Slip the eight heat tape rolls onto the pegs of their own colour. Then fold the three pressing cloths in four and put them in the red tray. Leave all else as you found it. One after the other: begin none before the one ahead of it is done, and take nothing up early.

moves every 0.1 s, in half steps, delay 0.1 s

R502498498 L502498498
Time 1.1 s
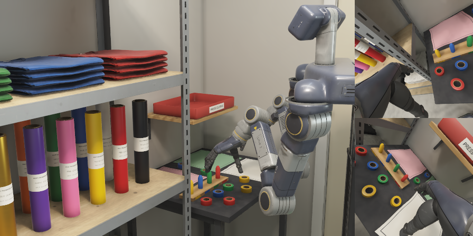C513 R582642721500600500403500526096t515488623i521606624m504606625r487607622l472604602e614646667 L539635636500600500597500475096t515512623i521394624m504394625r487393622l472396602e576641578

hold
Ri501500500r500489501l500498501
Ri502500500m501500500r500458494l502476507
Rm502500500r502437467l506446496
Rr503451448l507440468
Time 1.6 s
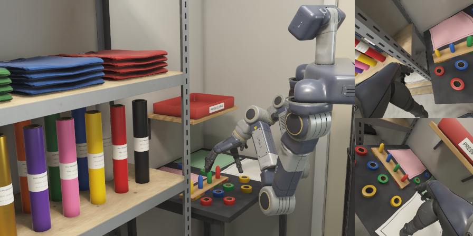C513 R582642721500600500403500526096t515488623i523605624m505606625r488560612l474575609e614646667 L539635636500600500597500475096t515512623i521394624m504394625r487393622l472396602e576641578

Ri501500500r502479458l505464455
Rl501490466
Rl500501485
Rt500501500i500499500m500499500r500501495
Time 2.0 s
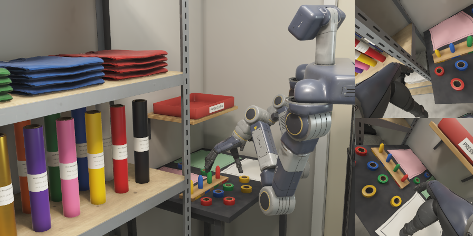C513 R582642721500600500403500526096t515488623i524605624m506606625r490539570l478538562e614646667 L539635636500600500597500475096t515512623i521394624m504394625r487393622l472396602e576641578

R496504496t500509501i500488501m500491500l501501497 L499500484
R488512495i500492501m500488500 L498500462
R479520491t500507501i500494500m500489500l500500499 L494500438
R473528488t500506500i500496500m500495500 L489500417
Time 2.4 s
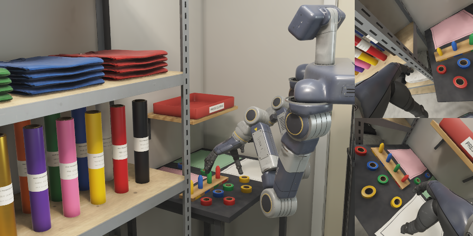C513 R579644721500600500403500525083t515497624i524596625m506595625r490540566l479539560e614646665 L538635628500600500597500475096t515512623i521394624m504394625r487393622l472396602e577643574

R471534490t500507501 L488498407
R474536494t501519501i500491501m500493500r500500498l500500498 L494496406
R480538495t500501500i500499500m501499500r500500501l501500500 L494496410
R486542497i500502500r500500501 L490494410
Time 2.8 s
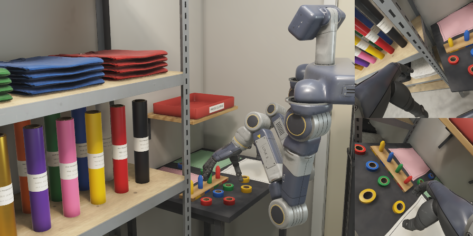C513 R573652720500600500403501525064t516510625i524589626m506589625r490540565l479539559e616646658 L536634609500600500597500474096t515512623i521394624m504394625r487393622l472396602e583646562

R492542498m500503500r500500501l500500501 L489496417
R494538498 L491498424
R496530496 L494498436
R498522496t500499500 L497496450
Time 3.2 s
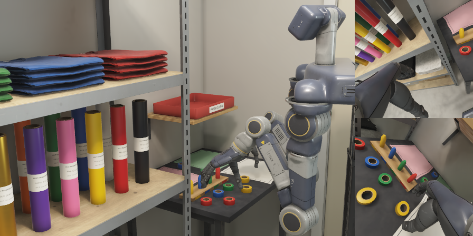C513 R571661719500600500403500525075t515502625i524592626m506592625r490540566l478539560e618646653 L533634592500600500597500474096t515512623i521394624m504394625r487393622l472396602e589646556

R500512498 L500496470
L501498488
hold
hold
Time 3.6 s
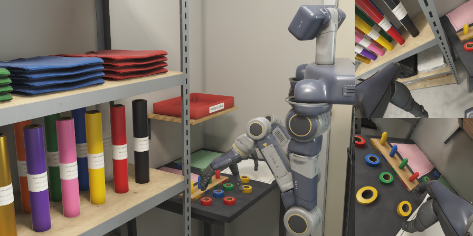C513 R571663719500600500403500525076t515501625i524592626m506592625r490540566l478539560e619646652 L533633589500600500597500474096t515512623i521394624m504394625r487393622l472396602e591646556

hold
L502500498
R502498498
R504498498 L502498498
hold
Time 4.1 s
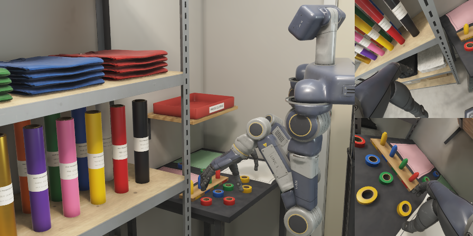C513 R571662719500600500403500525076t515501625i524592626m506592625r490540566l478539560e619646652 L533633589500600500597500474096t515512623i521394624m504394625r487393622l472396602e591646556

hold
R500502500
R498524502
R496546502
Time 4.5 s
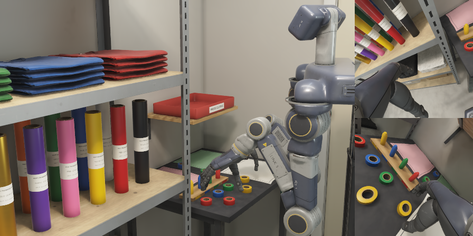C513 R571665719500600500403500526076t515501625i524592626m506592625r490540566l478539560e619646651 L533633589500600500597500475096t515512623i521394624m504394625r487393622l472396602e590646556

R498554500
R500548498
R502528498 L504500498
hold
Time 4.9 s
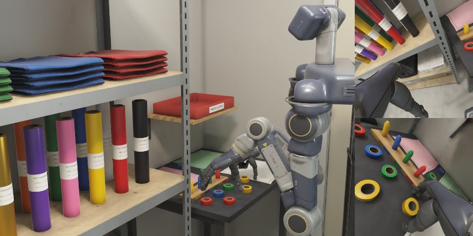C513 R571674720500600500403500525076t515501625i524592626m506592625r490540566l478539560e621646648 L533633588500600500597500475096t515512623i521394624m504394625r487393622l472396602e591646555

hold
hold
Rt500508500i500493500m500492500
Rt500511500i500490500m500488500
Rt500511500i500490500m500488500
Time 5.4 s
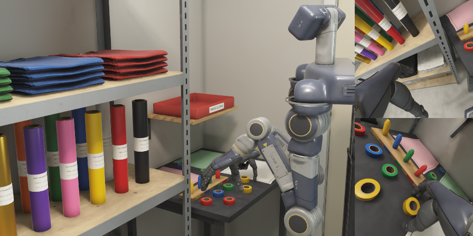C513 R571674720500600500403500526062t515508625i524586626m506585625r490540566l478539560e621646648 L533633588500600500597500475096t515512623i521394624m504394625r487393622l472396602e591646555

Rt500510500i500489500m500488500
Rt500510500i500489500m500488500
Rt500509500i500489500m500495500
Rt500498500
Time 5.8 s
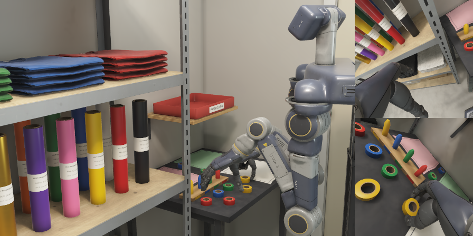C513 R571674719500600500403500526041t515517625i524573626m506574626r490540566l478539560e621646648 L533633588500600500597500475096t515512623i521394624m504394625r487393622l472396602e591646555

Rt500504499i500498499m500496498r500500499
Rt501512498i499496499m500493498r500500497l501500498
hold
Rr500500497l501501497
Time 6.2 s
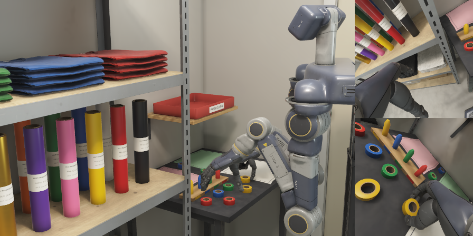C513 R571674720500600500403500526040t515518624i523572626m506573625r490540564l479539558e621646648 L533633588500600500597500475096t515512623i521394624m504394625r487393622l472396602e591646555

Rt500513498i500494499m500492498r500500497
Rr500500497l501500498
Rr500500497l500500498
hold
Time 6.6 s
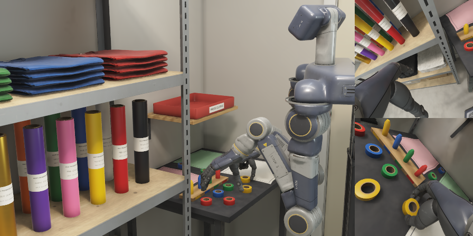C513 R571674720500600500403500526039t515518624i524571626m506572625r490540561l479540555e621646647 L533633588500600500597500475096t515512623i521394624m504394625r487393622l472396602e591646555

R502488500r500501497l500500498
R502466500
R498442492r500501498l500501498
R491422479
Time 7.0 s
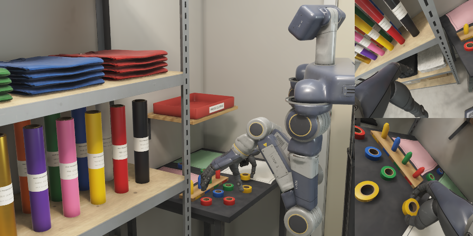C513 R570668719500600500403500526039t515518624i524571626m506572625r490541558l479540553e620646649 L533633589500600500597500475096t515512623i521394624m504394625r487393622l472396602e591646555

R478418463
R465432448t501514497i499494498m500492498r499501499l500501499
R450452439t501516497i499493498m500491498
R436468438t501518497i499492499m500490498r500501499l500501499
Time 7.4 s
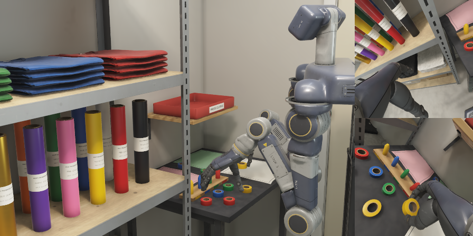C513 R563653709500600500403500526039t515518624i524571625m506572625r490542557l478541552e620646652 L533633588500600500597500475096t515512623i521394624m504394625r487393622l472396602e591646555

R428482442r500502499
R425492447m499490497
R421498449i499492498
R419500449
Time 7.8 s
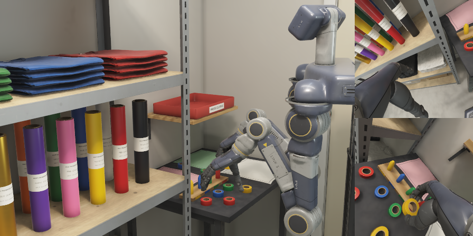C513 R546651698501600500403501526039t515518624i524571626m506572626r490543556l478542551e619646656 L533633588500600500597500475096t515512623i521394624m504394625r487393622l472396602e591646555

R419502449
R419502451
R419500453
R419496455
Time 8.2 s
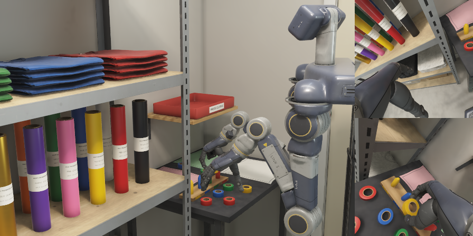C513 R527652687501600500403501526039t515518624i524571625m506572626r490543556l478542551e612646664 L533633588500600500597500475096t515512623i521394624m504394625r487393622l472396602e591646555

R423498455
R433508458
R450512463
R464512472e481494513
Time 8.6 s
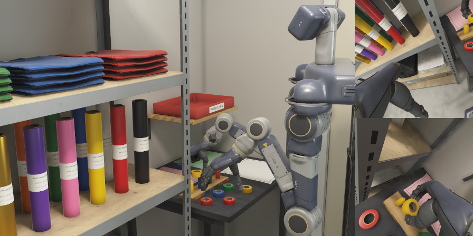C513 R512653679501600500403501526039t515518624i524571625m506572626r490543556l478542551e602644668 L533633588500600500597500475096t515512623i521394624m504394625r487393622l472396602e591646555

R479508483
hold
R500500498
hold
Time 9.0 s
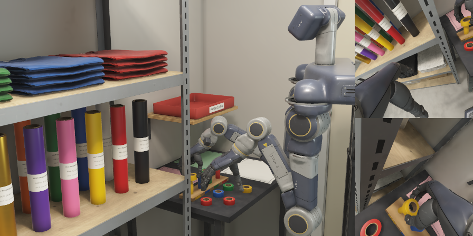C513 R509654676500600500403500526039t515518624i524571625m506572626r490543556l478542551e601643670 L533633588500600500597500475096t515512623i521394624m504394625r487393622l472396602e591646555

hold
R502508498
R500516498
R502526498
R502532500
